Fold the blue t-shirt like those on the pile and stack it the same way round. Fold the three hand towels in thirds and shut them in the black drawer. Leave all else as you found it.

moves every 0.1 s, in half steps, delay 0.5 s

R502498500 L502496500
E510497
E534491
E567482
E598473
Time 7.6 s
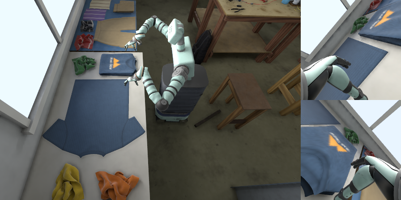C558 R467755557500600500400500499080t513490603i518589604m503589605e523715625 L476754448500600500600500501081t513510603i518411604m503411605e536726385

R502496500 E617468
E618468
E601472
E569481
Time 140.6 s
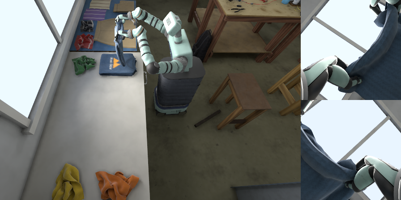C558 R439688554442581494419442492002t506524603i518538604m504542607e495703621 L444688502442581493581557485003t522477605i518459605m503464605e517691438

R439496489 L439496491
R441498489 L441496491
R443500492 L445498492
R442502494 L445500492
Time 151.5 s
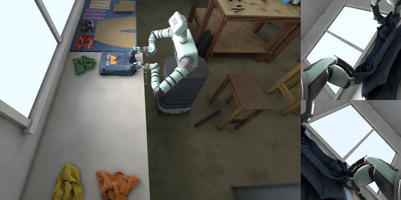C558 R473763557420559490442419494013t513529604i518557605m503553605e528763637 L479762505420559490559579484014t513472605i517445605m504445605e536752431

hold
hold
hold
hold
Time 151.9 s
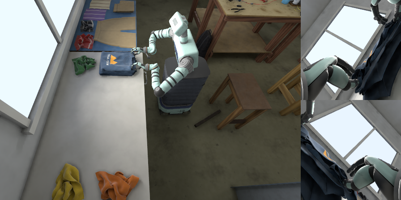C558 R471765556420560490441420494021t513523604i518557605m503556605e529763637 L477764505420560490560578484021t513477605i517443605m504443605e537752431

hold
R516496503501500496500 L514496500501500496500
R530496505502500490500 L526494501502500490500
R533496506502500488500 L531494499500500488500
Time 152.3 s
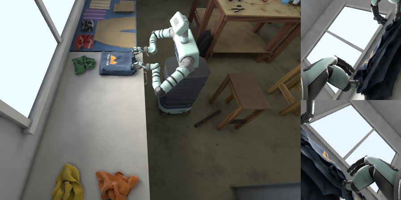C558 R473765556420559490441419494023t513522604i518558605m503557605e529763637 L479763505420559490560578484024t513479604i517442605m503442605e537752431

R532494506500500488500 L529494499500500488500
R524492504500500486500 L521492496500500488500
R515490507500500486500e496498497 L515488495500500486500
R507486507501500482500e492492499 L508486489502500480500e497484491
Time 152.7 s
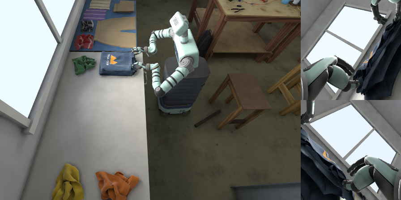C558 R474764557421560490440420494023t513522604i518558605m503557605e530764637 L480763505421560490561578484024t513479604i517442605m503442605e537753431

R500482510504500480500e490490498 L505486485502498476500e498474487
R498480514502500478500e490486500 L504480478502498476500
R497478518502502478500e489484502 L503478474502500476500
R498476520502502478500 L503478472503500474500
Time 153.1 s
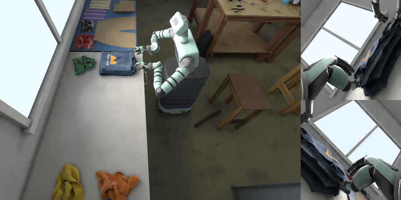C558 R480764558427568490433427493023t513522604i518558605m503557605e532766637 L485763505427568491568571484024t513479604i517442605m503442605e538754430

R498476522502500478500 L503478470503500474500
R498480524504500480500 L503480470504498478500
R498480522503502482500 L501480472505496481500
R494482521503502484500 L499480471505494483500
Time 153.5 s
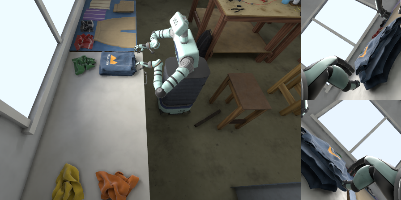C558 R481761561440579491421439492023t513521604i518558605m503557605e529763638 L487760500441580491581557485024t513479604i517442605m504442605e539747426

R490484523503502484500 L497482471505494483500
R488484522503502484500 L495482471505496483500
R484482522502500486500 L493482470505496485500
R482482521502500486500 L491484470505494485500
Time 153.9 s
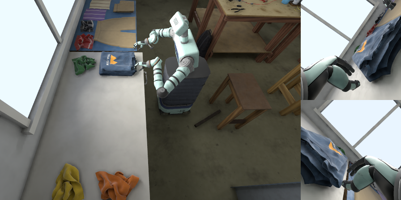C558 R480757565452587492413451491023t513521604i518558605m503557605e528760639 L487757495455589493589544487024t513479604i517442605m504442605e541741422

R480484523502502486500 L491484472505494485500
R480486523502502488500 L490486474504496487500
R482486521502502488500 L490486474504496489500
R484486520504502489500 L492486474504496489500
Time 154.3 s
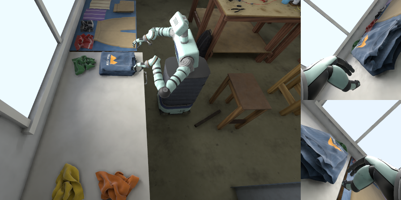C558 R478754571464593495407464492023t513521604i518558605m503557605e527753642 L486753488469595496595530492024t513479604i517442605m504442605e544732417

R485488518504500491500 L494488479504496489500
R490492512 L496492487
hold
hold
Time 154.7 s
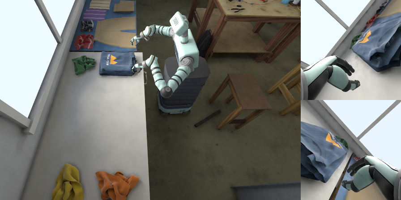C558 R474752575473596496404472492023t513521604i518558605m503557605e526749643 L484751482479598498598521496024t513479604i517442605m504442605e546729415

hold
B503502500
B510508499
B521517498
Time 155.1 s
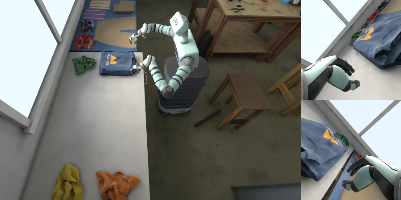C558 R471750579480598499403479491023t513521604i518558605m503557605e525745644 L483749478486599500599514499024t513479604i517442605m504442605e548726414

B532526497
B539532497
B544535496
B546536496
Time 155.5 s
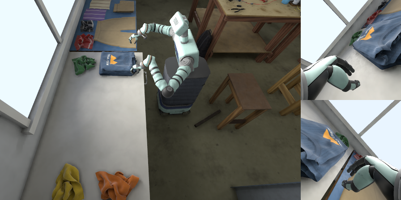C558 R470750578479598498403479492023t513521604i518558605m503557605e524746643 L482748477486599500599514499024t513479604i517442605m504442605e546726412

B544535496
B539532497
B532526497
B522518498
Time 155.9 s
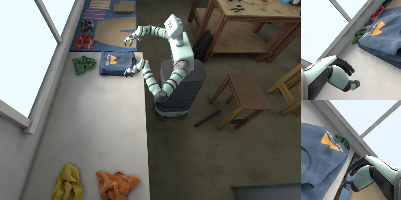C558 R456751566480598499402479492023t513522604i518558605m503557605e514746632 L468750465486599500599514498024t513479604i517442605m504442605e535726402

R507494505498500500500 B511509499
hold
hold
hold
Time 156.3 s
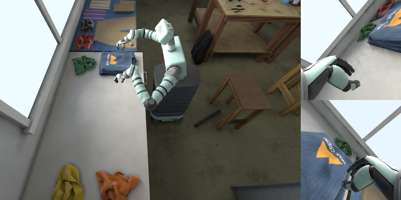C558 R440750551479598499402479494023t513522604i518558605m503557605e498746617 L450749449486599501599514497024t513479604i517442605m504442605e516726386

hold
R475492492500500498500t500498500i500501500m500502500
R453482489501500496500t500493500i500507500m500507500
R444480485501498496500t500492500i500508500m500508500
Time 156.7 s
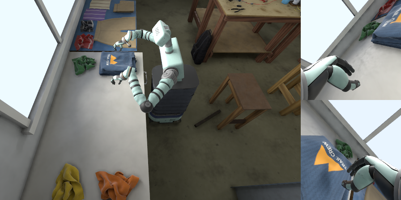C558 R437750548479598499402479494023t513521604i518558605m503557605e493745612 L447749447486599500599514497024t513479604i517442605m504442605e510726381

R440482485500498498500
R434484484500498498500
R429486485501500496500
R427490487501500496500
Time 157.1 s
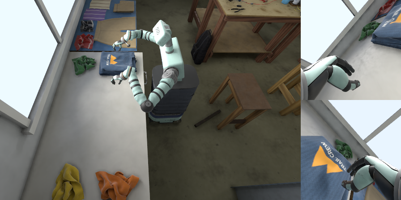C558 R432749547481598499402481494028t513519604i518560605m503560605e489744609 L446749446486599501599514497024t513479604i517442605m504442605e510726381

R425490486500498498500
R427492487500498498500
R431496489500500498500
R432498492500502498500
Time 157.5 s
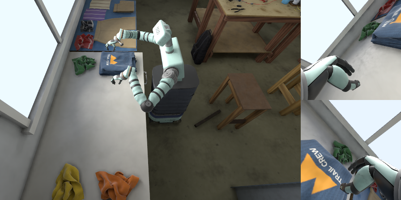C558 R419746544485599499401485493039t513514604i518566605m503565605e484743602 L446749447486599500599514497024t513479604i517442605m504442605e510726381

R436498494500500498500
R440500493500500498500
R448502494
R472500496
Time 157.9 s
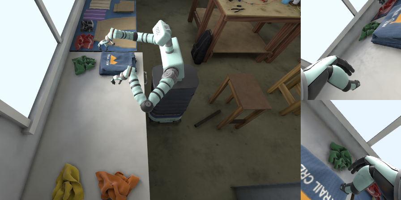C558 R402745541489599499401489492040t513513604i518566605m503566605e477740591 L446749447486599500599514497024t513479604i517442605m504442605e510726381

R494496499
hold
R504496503500500500500
hold
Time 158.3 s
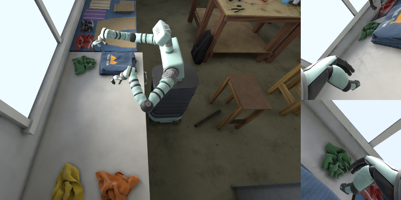C558 R388746539492600499401492492040t513513604i518566605m503566605e471735580 L446749447486599500599514497024t513479604i517442605m504442605e510726381

hold
R495508505500498500500t500501500m500499500
R486518510500496498500i500499500
R482524511501496496500
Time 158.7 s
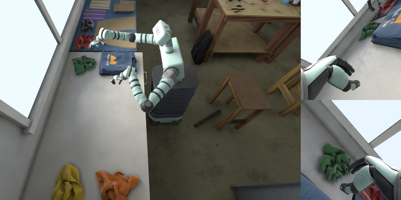C558 R386746539492600500401492492040t513513604i518566605m503566605e470733577 L446749447486599500599514497024t513479604i517442605m504442605e510726381

R480528509501496496500
R481528507500494498500
R482528509500494498500
R487530508501496496500
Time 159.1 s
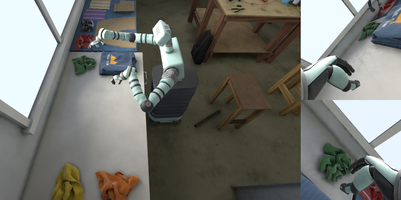C558 R384748540493600500401493490039t513514604i518566605m503565605e470733576 L446749447486599500599514497024t513479604i517442605m504442605e510726381

R491534507501496496500
R493534505500496498500
R496534501
R498536500
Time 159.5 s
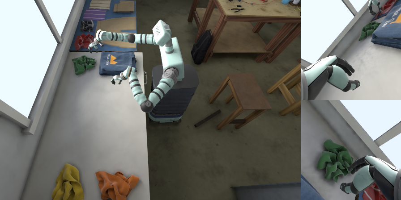C558 R380754541496600500401496487038t513514604i518565605m503565605e469733574 L446749447486599500599514497024t513479604i517442605m504442605e510726381

R500536502
R502536502
R502534502
R502532502
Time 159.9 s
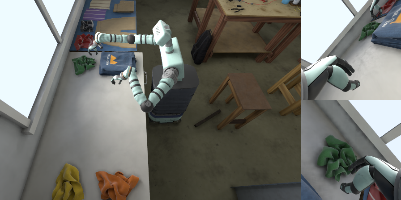C558 R377763542498600500401498484038t513514604i518565605m503565605e469733570 L446749447486599500599514497024t513479604i517442605m504442605e510726381

R504528501
R506516501
hold
hold
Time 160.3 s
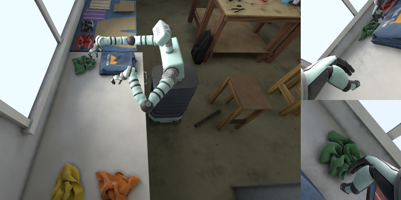C558 R376772542498600500401498484038t513514604i518565605m503565605e469737568 L446749447486599500599514497024t513479604i517442605m504442605e510726381

hold
hold
hold
R506496501
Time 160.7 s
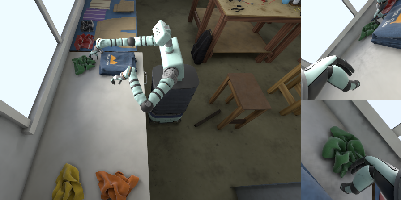C558 R376777542498600500401498484038t513514604i518565605m503565605e470738568 L446749447486599501599514497024t513479604i517442605m504442605e510726381

R508496501
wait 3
R504498501
R504500501
R506502501
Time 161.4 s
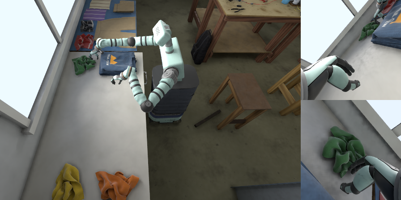C558 R376777542498600500401498484038t513514604i518565605m503565605e470739569 L446749447486599500599514497024t513479604i517442605m504442605e510726381

R506504501
R504506501
R504506501
R506504501
R506504501
R504504503
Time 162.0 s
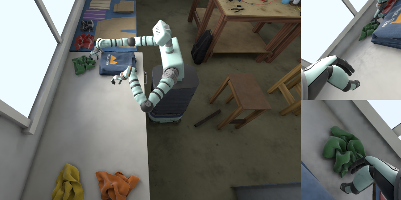C558 R376777542498600500401498484038t513514604i518565605m503565605e470739569 L446749447486599501599514497024t513479604i517442605m504442605e510726381

R504504503
hold
R504506503
L502496502
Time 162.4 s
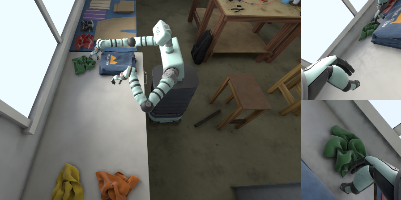C558 R376778542498600500401498484038t513514604i518565605m503565605e470740568 L446749446486599501599514497024t513479604i517442605m504442605e510726381

R506504501
hold
R506506503i500500501
hold
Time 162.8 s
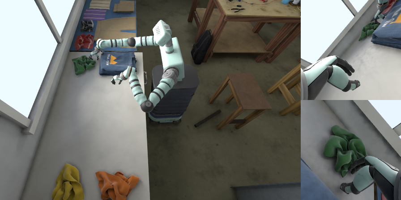C558 R376779542497600500401497484038t513514604i518564605m503565605e470740568 L446749446486599501599514497024t513479604i517442605m504442605e510726381

hold
R504490503
R506480503
R506476501
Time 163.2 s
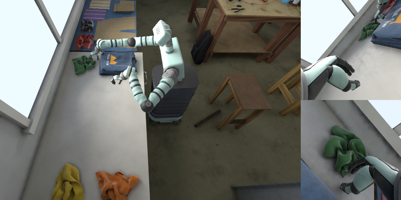C558 R376779542497600500401497484038t513514604i518564605m503565605e470740568 L447749447486599501599514497024t513479604i517442605m504442605e510726381

R509474497500498498500
R509480493
R508488487
R505494481
R506496477
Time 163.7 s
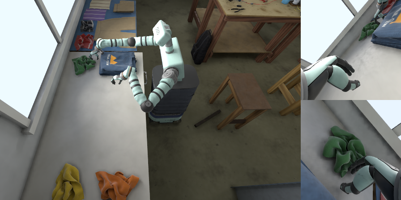C558 R376777542498600500401498484038t513514604i518564606m503565605e470739569 L446749447486599501599514497024t513479604i517442605m504442605e510726381

R507502481
R505510491
R504518499
R506520501500500500500
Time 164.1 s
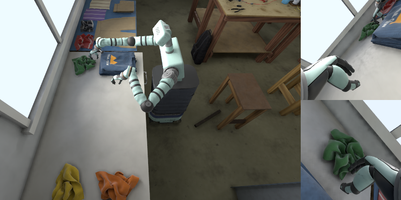C558 R377774541499600500401499483038t513514604i518564606m503565605e470738568 L447749447486599500599514497024t513479604i517442605m504442605e510726381

R506514503
Ri500500499
hold
Rm501500500
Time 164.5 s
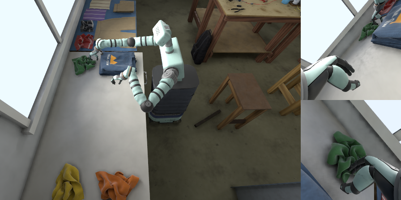C558 R377776537499600500401499483038t513514604i518564606m503565605e470739565 L446749447486599501599514497024t513479604i517442605m504442605e510726381

hold
hold
hold
R506504501
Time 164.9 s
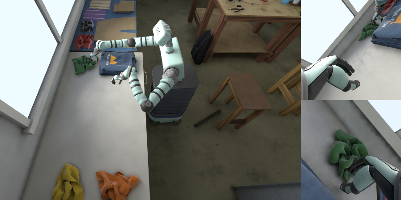C558 R377777537498600500401498483038t513514604i518565606m503565605e470739565 L447749447486599501599514497024t513479604i517442605m504442605e510726381

hold
Ri500500501
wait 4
Rm499500500
hold
hold
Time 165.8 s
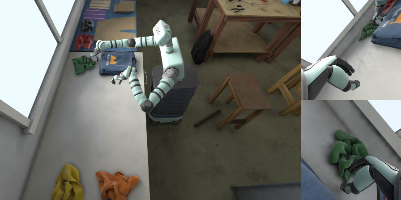C558 R377778537498600500401498483038t513514604i518565605m503565605e470739565 L447749447486599501599514497024t513479604i517442605m504442605e510726381

hold
Rt500504500i500495500m500495500
hold
R504502503t500504500i500494500m500495500
Rt500503500i500494500m500495500
Rt500503500i500494500m500495500
Rt500503500i500494500m500495500
Rt500503501i500494500m500495500
Rt500503501i500494500m500495500
Rt500504500i500493500m500495500
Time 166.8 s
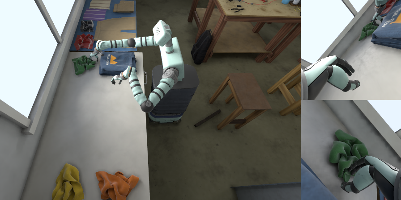C558 R377778537498600500401498483029t513518604i517560606m503560605e470739565 L446749446486599501599514497024t513479604i517442605m504442605e510726381

R506502501t500506500i500493500m500495500
Rt500506500i500493500m500494500
Rt499506500i500492500m500494500
R506502503t499507499i500491498m501494499
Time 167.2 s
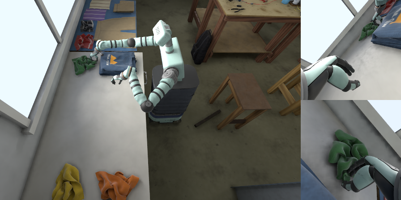C558 R377777537498600500401498483021t513521604i517555606m503555605e470739565 L447749447486599501599514497024t513479604i517442605m504442605e510726381

Rt499507499i500496498m501494499
Rt500507499i500499499m500494500
Rt500503499m500495500
Rt500505499i500500499
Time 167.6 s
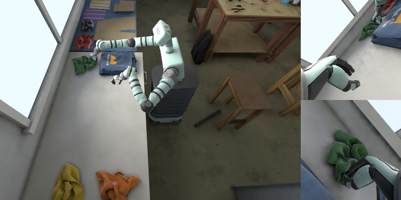C558 R377777537498600500401498483011t513525605i517549606m503549606e470739565 L447749447486599501599514497024t513479604i517442605m504442605e510726381

Rt501518494i499488495m501495497
Rt503531486i498479490m501491494
Rt505539479i497476486m501488492
Rm500491494
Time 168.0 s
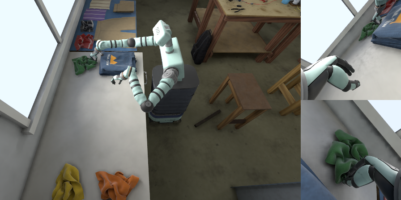C558 R377777537499600500401499483002t513528606i517543606m503543606e470739565 L446749447486599501599514497024t513479604i517442605m504442605e510726381

R504500501t506530482
R506500501t506529482
hold
Rt507528483
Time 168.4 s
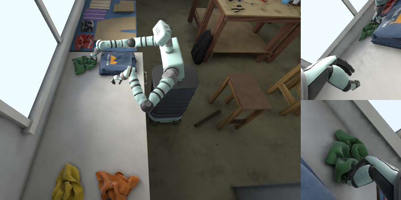C558 R377778537499600500401499483000t512533604i517536603m505539604e470739565 L446749447486599501599514497024t513479604i517442605m504442605e510726381

hold
hold
R504488501
R504480501500500502500
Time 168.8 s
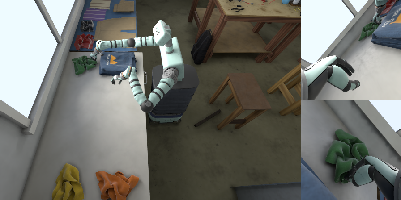C558 R377778537499600500401499483000t510539602i517534602m503539604e470739565 L446749447486599501599514497024t513479604i517442605m504442605e510726381

R506474501499500504500
R508470503499500504500m502490494
R506466503
R504466501499500504500
R504466501
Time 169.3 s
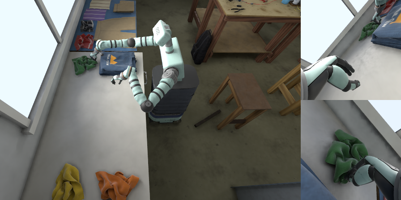C558 R377777537499600500401499483000t510539602i517534602m503539604e470739565 L446749447486599501599514497024t513479604i517442605m504442605e510726381

R506466501499500504500
R504466501499500504500t505519491i499492495m501495497
R504468503499500504500
R506468503497500504500t505517492i499492496
